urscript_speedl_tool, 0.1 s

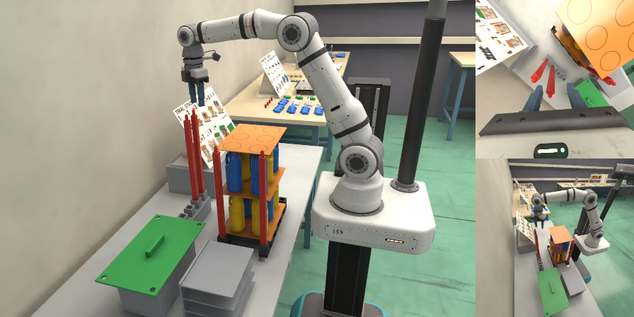R -160 361 1231, 1 100 0, 57 -1 -82, 48. Base. Camera 868, -2 43 90, 100 5 0

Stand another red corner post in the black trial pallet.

speedl(in_tool([0.029, -0.058, -0.001, 0.00, 0.00, -0.77]), a=5)
rq_move(143)
set_base([0.000, 0.000, 0.00])
